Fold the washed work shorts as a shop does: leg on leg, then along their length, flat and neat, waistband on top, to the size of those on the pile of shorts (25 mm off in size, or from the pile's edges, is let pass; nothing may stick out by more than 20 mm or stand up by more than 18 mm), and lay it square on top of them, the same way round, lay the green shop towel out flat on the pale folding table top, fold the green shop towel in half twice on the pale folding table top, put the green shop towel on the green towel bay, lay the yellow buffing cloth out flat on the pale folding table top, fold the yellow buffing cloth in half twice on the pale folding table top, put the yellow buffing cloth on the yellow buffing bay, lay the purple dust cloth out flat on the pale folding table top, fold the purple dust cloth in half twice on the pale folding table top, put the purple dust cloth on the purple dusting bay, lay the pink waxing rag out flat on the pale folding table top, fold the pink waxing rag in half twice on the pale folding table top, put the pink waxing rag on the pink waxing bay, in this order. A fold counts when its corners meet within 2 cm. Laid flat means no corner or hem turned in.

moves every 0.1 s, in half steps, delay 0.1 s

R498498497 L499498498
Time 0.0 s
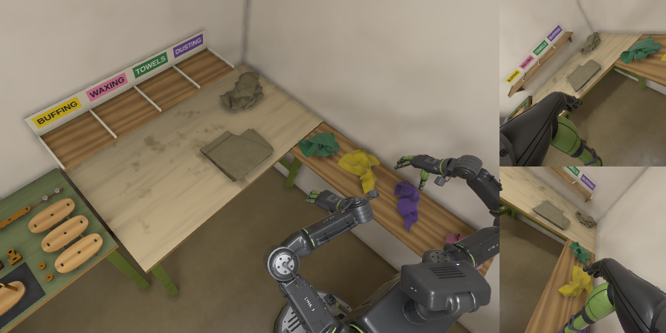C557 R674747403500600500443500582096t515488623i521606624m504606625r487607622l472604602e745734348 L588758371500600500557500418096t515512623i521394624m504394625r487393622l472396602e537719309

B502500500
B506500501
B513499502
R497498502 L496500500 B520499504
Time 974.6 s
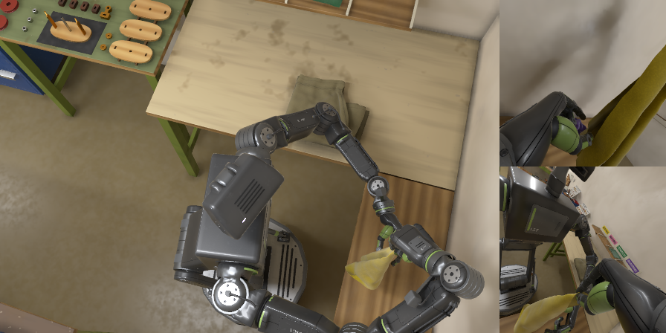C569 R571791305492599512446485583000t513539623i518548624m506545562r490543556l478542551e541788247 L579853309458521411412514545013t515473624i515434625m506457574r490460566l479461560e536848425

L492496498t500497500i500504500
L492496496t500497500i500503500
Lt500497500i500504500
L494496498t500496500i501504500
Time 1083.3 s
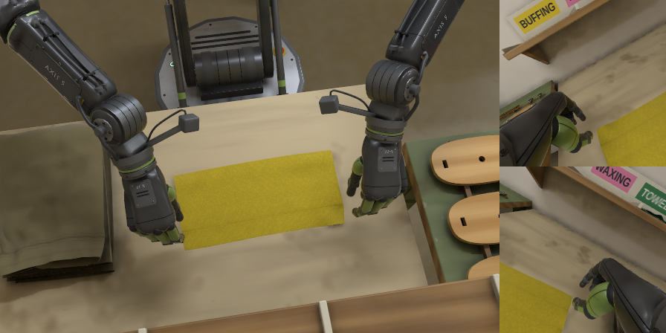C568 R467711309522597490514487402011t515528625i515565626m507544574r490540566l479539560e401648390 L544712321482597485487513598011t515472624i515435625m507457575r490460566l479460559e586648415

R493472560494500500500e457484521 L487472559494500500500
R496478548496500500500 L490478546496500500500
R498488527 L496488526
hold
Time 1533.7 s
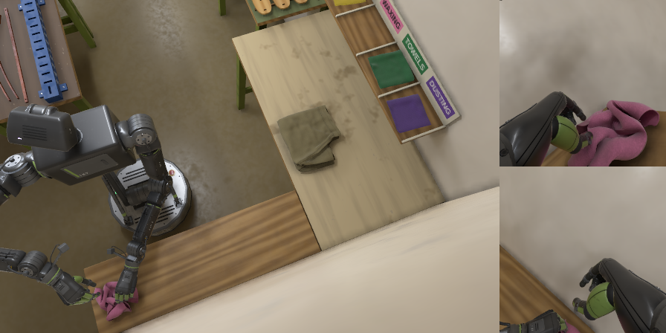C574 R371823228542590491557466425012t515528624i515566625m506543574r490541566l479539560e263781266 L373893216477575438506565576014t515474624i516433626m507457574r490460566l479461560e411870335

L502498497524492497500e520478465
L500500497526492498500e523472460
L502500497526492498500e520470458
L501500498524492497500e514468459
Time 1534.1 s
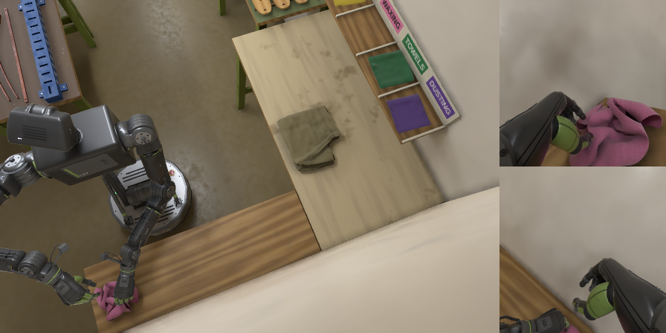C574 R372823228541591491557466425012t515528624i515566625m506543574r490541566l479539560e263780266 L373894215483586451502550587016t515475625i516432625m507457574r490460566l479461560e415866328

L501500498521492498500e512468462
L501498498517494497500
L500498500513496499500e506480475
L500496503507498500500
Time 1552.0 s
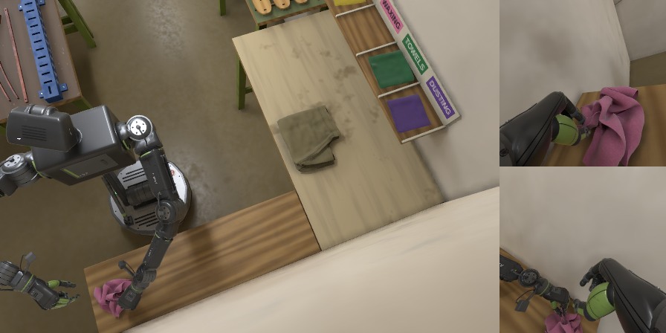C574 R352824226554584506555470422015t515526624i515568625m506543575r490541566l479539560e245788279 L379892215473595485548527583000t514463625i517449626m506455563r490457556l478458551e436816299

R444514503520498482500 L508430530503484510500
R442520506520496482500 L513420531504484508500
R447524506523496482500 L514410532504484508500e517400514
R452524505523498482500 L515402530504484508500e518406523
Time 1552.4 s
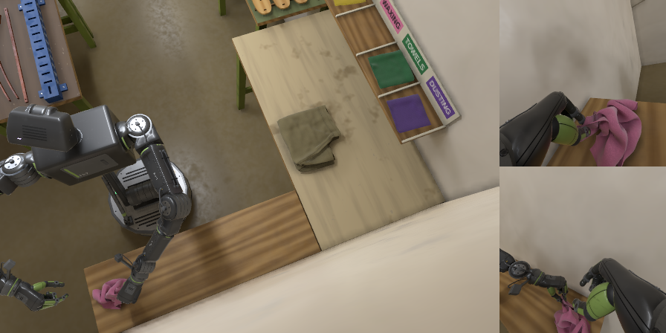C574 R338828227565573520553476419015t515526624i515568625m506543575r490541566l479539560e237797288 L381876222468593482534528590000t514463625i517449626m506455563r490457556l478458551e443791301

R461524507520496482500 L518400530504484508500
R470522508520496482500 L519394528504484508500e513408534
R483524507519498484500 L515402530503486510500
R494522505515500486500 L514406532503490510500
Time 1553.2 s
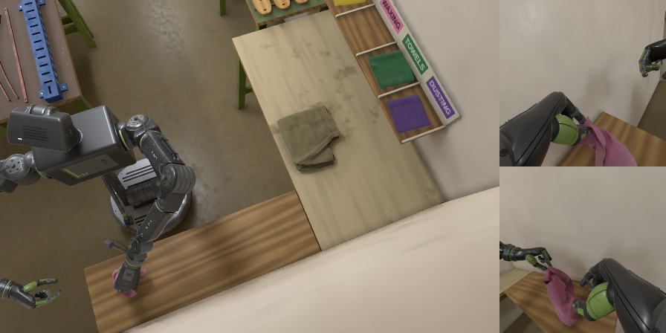C574 R330837229578551536550484415015t515526624i515568625m506543575r490541566l479539560e236801290 L387838233460589480513528595000t514463625i517449626m506455563r490457556l478458551e450762316

R509516509507500493500 L520422531500496510500
R508518510510502492500 L522418535503496510500
R512516511509500491500 L522414535503496510500
R516516511509500491500 L521414532502494511500
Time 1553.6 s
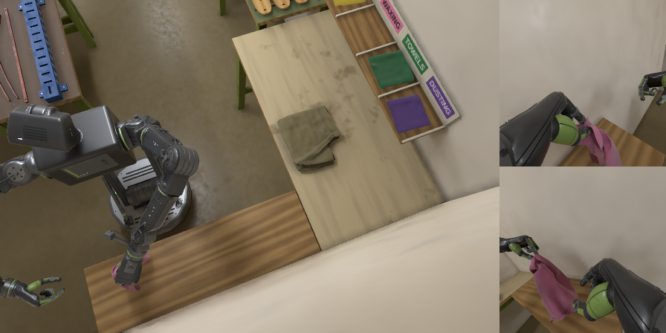C574 R332841230580545540550487414015t515526624i515568625m506543575r490541566l479539560e237807290 L392822239454586479508528596000t514463625i517449626m506455563r490457556l478458551e453751328

R522516513509500491500 L524416529502494511500
R529514518507500493500 L525416527502496511500
R532514517507500493500 L525420527502496511500
R532512517507500493500e510536497 L523430526502496511500e496476551
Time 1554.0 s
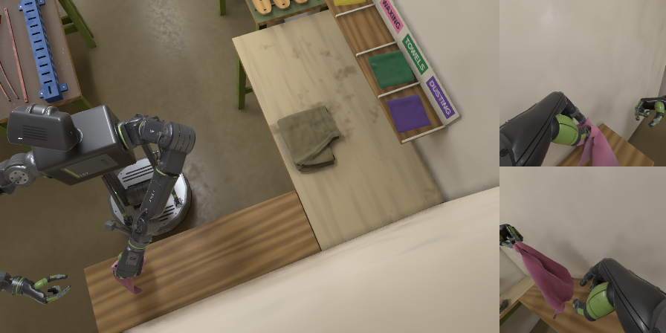C574 R336845233583537542549489414015t515526624i515568625m506543575r490541566l479539560e238813290 L396803245448582478502527596000t514463625i517449626m506455563r490457556l478458551e451740342

R528510515506500495500 L518442523501496508500e506488541
R525504513505500496500 L516456519501498506500
R519500508 L511472512e505496518
R508500506e504512501 L505488506
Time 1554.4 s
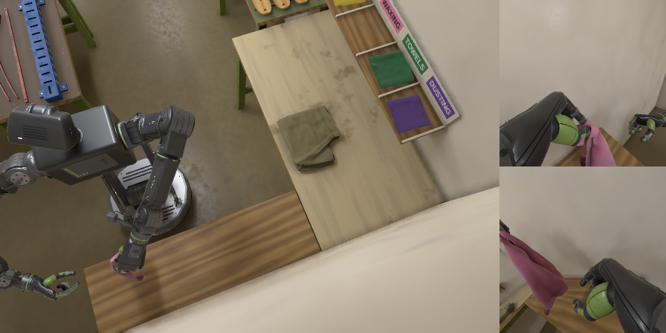C574 R342847236584531544549491413015t515526624i515568625m506543575r490541566l479539560e240819289 L400791250443579477498526597000t514463625i517449626m506455563r490457556l478458551e451736352

hold
R500498503
hold
hold
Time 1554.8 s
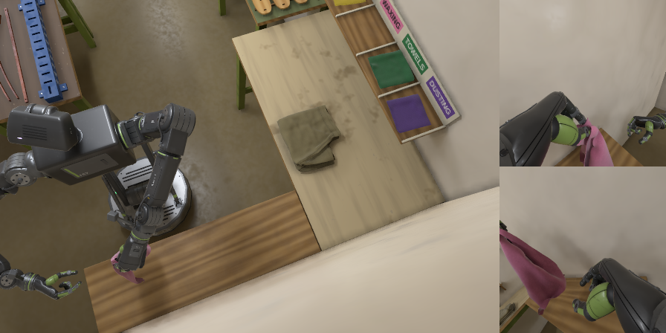C574 R343847236584531544549491413015t515526624i515568625m506543575r490541566l479539560e240820289 L400789250443579478498526597000t514463625i517449626m506455563r490457556l478458551e451736353

hold
R503498502 L502500501
hold
hold
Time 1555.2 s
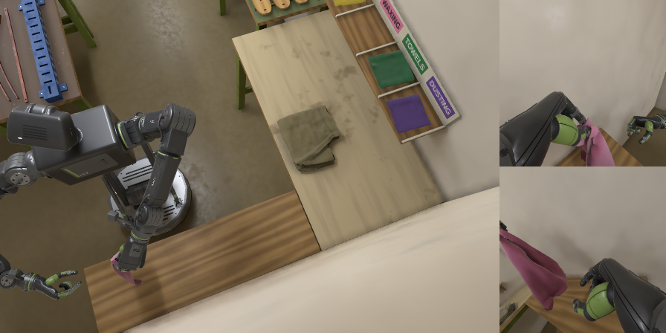C574 R343847236584531544549491413015t515526624i515568625m506543575r490541566l479539560e240820289 L400790250443579478498526597000t514463625i517449626m506455563r490457556l478458551e451736352

hold
hold
hold
hold
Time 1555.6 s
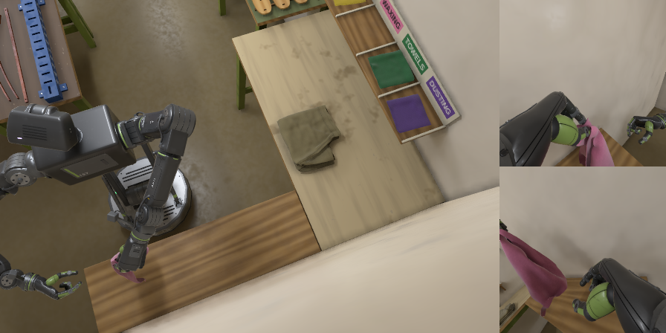C574 R344847236584531544549491413015t515526624i515568625m506543575r490541566l479539560e240820289 L400790250443579478498526597000t514463625i517449626m506455563r490457556l478458551e451736352

hold
hold
hold
hold
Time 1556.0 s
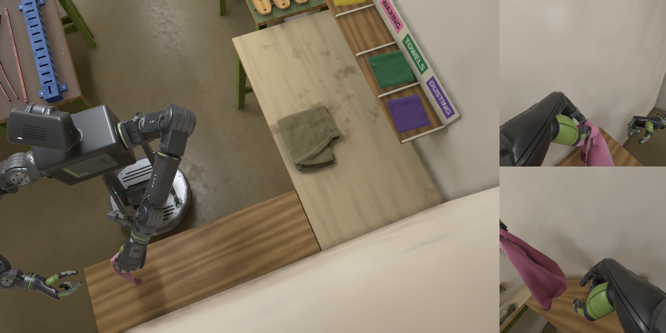C574 R344847236584531544549491413015t515526624i515568625m506543575r490541566l479539560e240820289 L400790250443579478498526597000t514463625i517449626m506455563r490457556l478458551e451736352

hold
hold
hold
hold
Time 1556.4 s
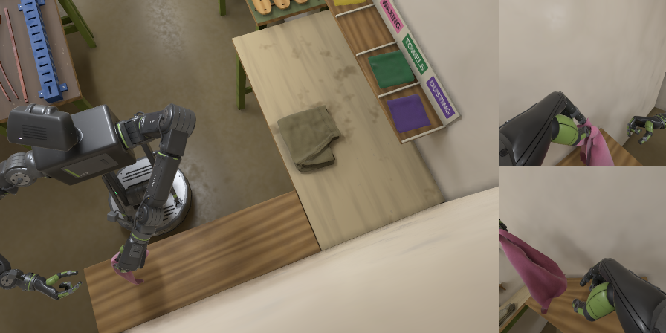C574 R344847236584531544549491413015t515526624i515568625m506543575r490541566l479539560e240820289 L400790250443579478498526597000t514463625i517449626m506455563r490457556l478458551e451736352

hold
hold
hold
hold
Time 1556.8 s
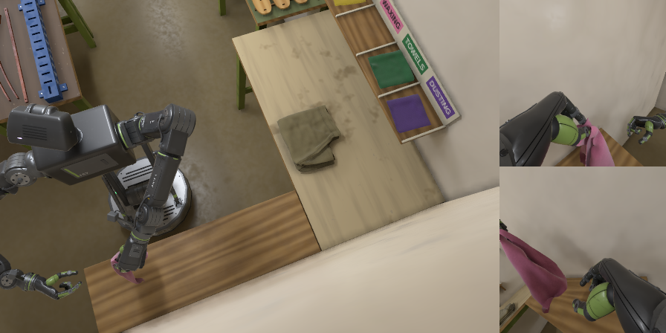C574 R344847236584531544549491413015t515526624i515568625m506543575r490541566l479539560e240820289 L400790250443579478498526597000t514463625i517449626m506455563r490457556l478458551e451736352

hold
hold
hold
hold
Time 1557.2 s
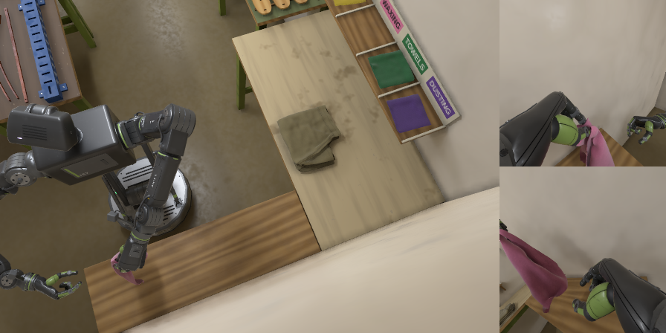C574 R344847236584531544549491413015t515526624i515568625m506543575r490541566l479539560e240820289 L400790250443579478498526597000t514463625i517449626m506455563r490457556l478458551e451736352

hold
hold
hold
hold
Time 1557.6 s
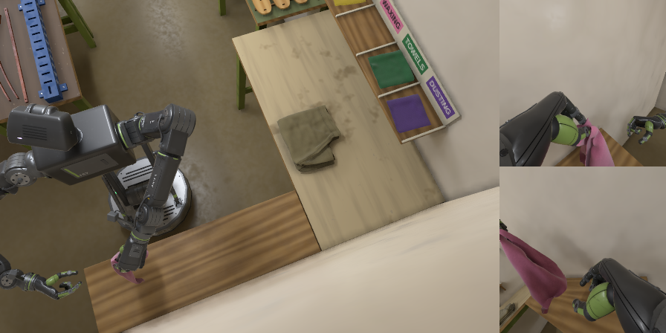C574 R344847236584531544549491413015t515526624i515568625m506543575r490541566l479539560e240820289 L400790250443579478498526597000t514463625i517449626m506455563r490457556l478458551e451736352

hold
hold
hold
hold
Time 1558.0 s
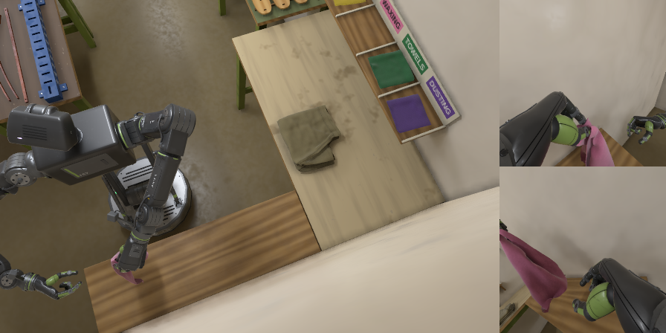C574 R344847236584531544549491413015t515526624i515568625m506543575r490541566l479539560e240820289 L400790250443579478498526597000t514463625i517449626m506455563r490457556l478458551e451736352

hold
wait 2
R500496503500502500500 L503496500499498504500
R502496504500504500500 L505496493496494509500
R502494504501506498500 L508496489494492513500
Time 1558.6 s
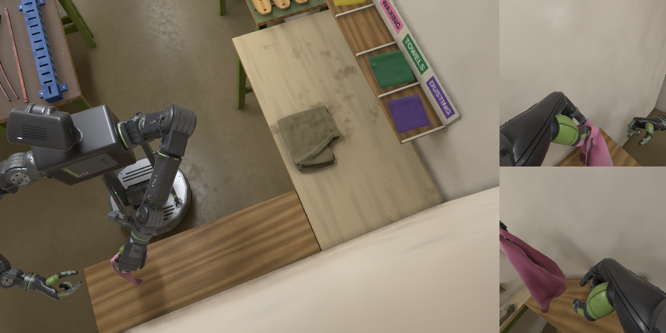C574 R343847236585531543548491413015t515526624i515568625m506543575r490541566l479539560e240820289 L400789249442578477496526596000t514463625i517449626m506455563r490457556l478458551e452737352

R504494505501506498500e497506508 L509498487493492517500
R505494506500508500500 L508496481491492520500
R507494505502510501500 L508496479489492522500
R505492503503510500500e495504507 L508496479489490522500
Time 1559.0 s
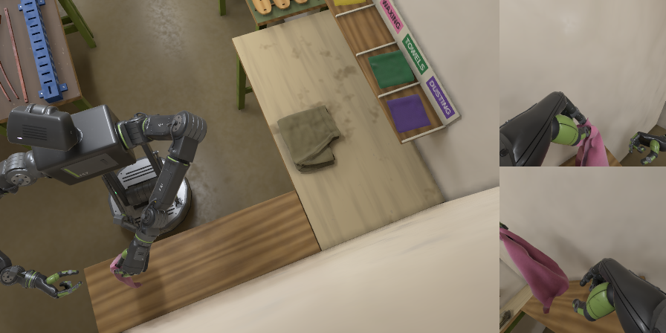C574 R344846236587530539543492410015t515526624i515568625m506543575r490541566l479539560e239820291 L401789244434568469487531594000t514463625i517449626m506455563r490457556l478458551e459743350

R505494506501508498500 L508496481489490522500
R505492506501508498500 L506496485491488520500e544564482
R507490505500510500500 L505494486492486519500
R508492506500514500500e496506509 L506498487495482514500e527550482
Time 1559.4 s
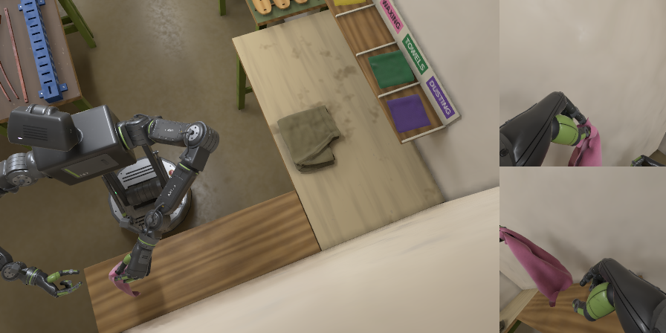C574 R345845236590529533537493407015t515526624i515568625m506543575r490541566l479539560e238820292 L402788239427555459474534590000t514463625i517449626m506455563r490457556l478458551e468755346

R509494504501516498500 L504498488497478508500
R510492507500516497500 L500494490498474506500e504520481
R511490508500516497500 L497492490498474506500
R515490510501516498500 L498494489498474506500
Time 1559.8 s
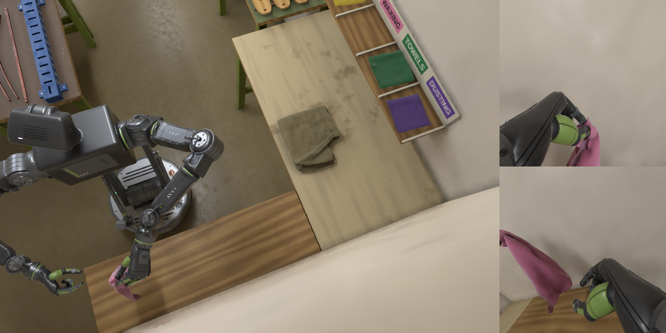C574 R348844237593528523526493404015t515526624i515568625m506543575r490541566l479539560e237821294 L403787236432550446457533584000t514463625i517449626m506455563r490457556l478458551e471763343

R515490510501516498500 L497496490498476506500
R515490510500516497500 L499498492498476506500e492516470
R515492510500516497500 L500498490498474506500
R518492510498516499500e506490485 L500498490499474504500e488514465
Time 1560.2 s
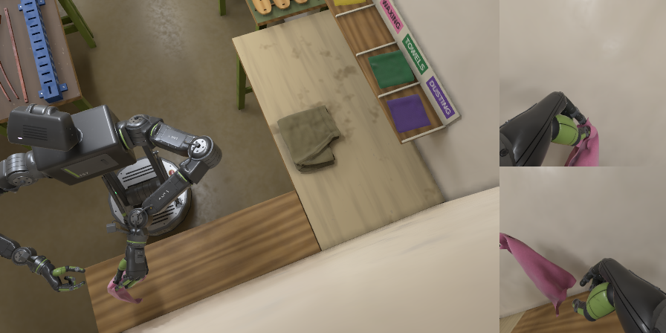C574 R351842238596526512514493401015t515526624i515568625m506543575r490541566l479539560e237820294 L403787232442546433441532574000t514463625i517449626m506455563r490457556l478458551e470765338

R517492507500516500500 L499496492499476504500
R515492506501514498500 L499500492502474504500e480504466
R513494506501512498500 L497498493502474504500
R513494506500512497500 L497498493504474505500e474498464
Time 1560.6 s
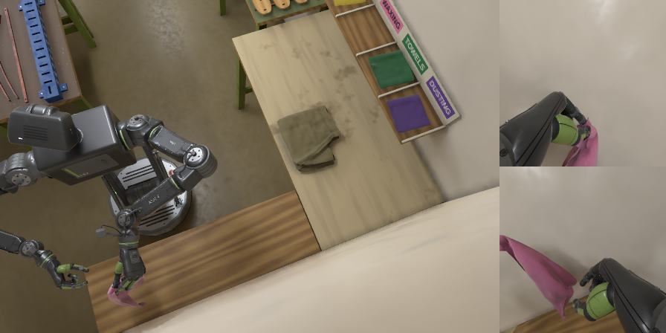C574 R354841238597525501503493400015t515526624i515568625m506543575r490541566l479539560e238819291 L403787229454545424427529562000t514463625i517449626m506455563r490457556l478458551e466766330

R514492505501514498500 L499496494505476503500e475504463
R515494506502514497500 L500498493505476503500
R515494506502514497500 L499500492505474503500
R517494504501512498500 L497498493505474503500
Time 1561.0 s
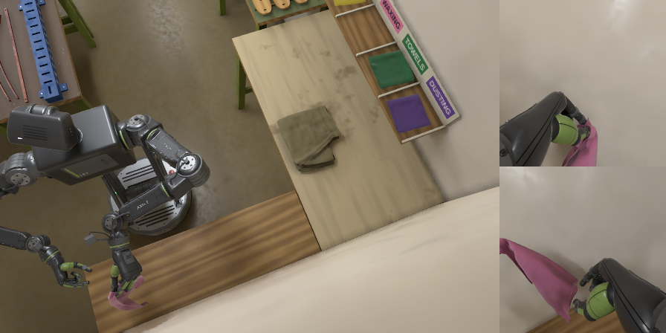C574 R357840238597523491492494400015t515526624i515568625m506543575r490541566l479539560e241822289 L403787227467547418416525548000t513463625i517449626m506455563r490457556l478458551e461766323

R515494503501512498500 L497496493505476503500
R517494504500514497500 L497496493505476503500
R517496504500514497500 L497496493505474506500
R515498506501512498500 L498496496504476505500e458488476
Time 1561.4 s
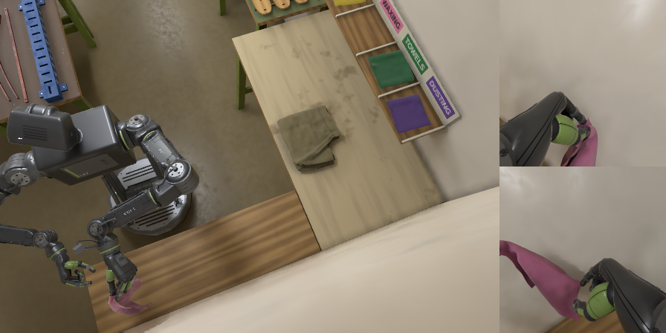C574 R360839238596522481481495402015t515526624i515568625m506543575r490541566l479539560e246829286 L403787225483550415407520530000t513463625i517449626m506455563r490457556l478458551e450764315

R514496505501510498500 L500496497505480503500
R511496505501508498500 L500496500503484502500
R509496504501506498500 L500498500502488501500
R507496505500504500500 L502498501502492501500
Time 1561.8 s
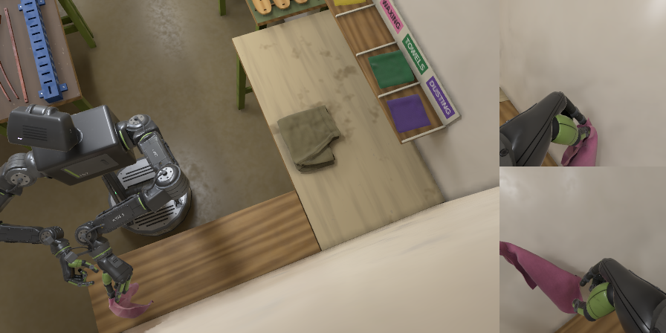C574 R362839238595521475475497403015t515526624i515568625m506543575r490541566l479539560e249833284 L403787224493552415403518519000t513463625i517449626m506455563r490457556l478458551e444762312

hold
hold
L499498504
hold
